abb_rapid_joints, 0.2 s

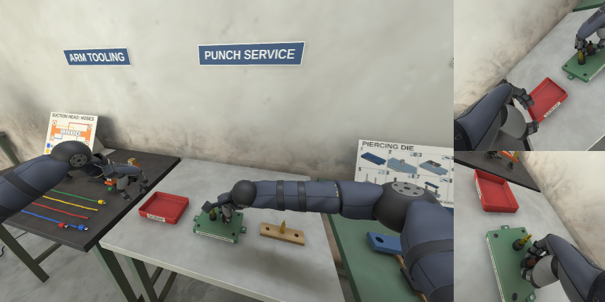R joints 92 18 -103 94 -122 56 -118, 571 35 48, 0 -1 -100, 90 45 -1, 19, tips 16 31 124, 21 65 125, 3 64 125, -13 60 122, -27 62 109. L joints 66 68 -51 102 80 -72 8, 556 340 163, 0 0 -100, -93 38 0, 30, tips 15 -24 124, 24 -70 126, 6 -69 125, -10 -40 66, -21 -39 60. Torso joints 657. Base. Camera 141 5 548, 89 5 -46, 6 -100 0
T_ROB_R: MoveAbsJ [91.6,18.4,-103.0,94.0,-122.1,56.3,-117.8], vmax, fine, tool0;
T_ROB_R: g_MoveTo 18.8;
T_ROB_R: Set_thumb [15.7,30.8,123.9];
T_ROB_R: Set_index [20.8,65.4,125.1];
T_ROB_R: Set_middle [3.3,63.8,124.7];
T_ROB_R: Set_ring [-12.8,60.1,121.7];
T_ROB_R: Set_little [-27.2,62.4,108.8];
T_ROB_L: MoveAbsJ [66.1,68.2,-50.9,102.3,79.9,-71.5,8.0], vmax, fine, tool0;
T_ROB_L: g_MoveTo 30.3;
T_ROB_L: Set_thumb [14.7,-24.2,124.0];
T_ROB_L: Set_index [23.6,-69.7,125.5];
T_ROB_L: Set_middle [5.9,-69.4,125.3];
T_ROB_L: Set_ring [-10.4,-40.0,66.2];
T_ROB_L: Set_little [-20.9,-39.2,59.5];
Set_torso [656.7];
Set_base [0.0,0.0,0.0];

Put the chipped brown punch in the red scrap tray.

T_ROB_R: MoveAbsJ [93.5,20.6,-105.7,91.7,-110.5,43.8,-140.8], vmax, fine, tool0;
T_ROB_R: g_MoveTo 3.8;
T_ROB_R: Set_thumb [16.3,46.4,118.8];
T_ROB_R: Set_index [20.7,56.2,123.3];
T_ROB_R: Set_middle [3.8,59.2,123.0];
T_ROB_L: MoveAbsJ [65.4,68.3,-50.5,102.4,79.6,-71.2,8.0], vmax, fine, tool0;
T_ROB_L: g_MoveTo 30.5;
T_ROB_L: Set_thumb [14.7,-23.8,124.3];
T_ROB_L: Set_index [23.6,-69.6,125.1];
T_ROB_L: Set_middle [5.8,-69.6,125.4];
T_ROB_L: Set_ring [-10.6,-40.1,66.3];
T_ROB_L: Set_little [-20.3,-39.2,59.6];
Set_torso [659.7];
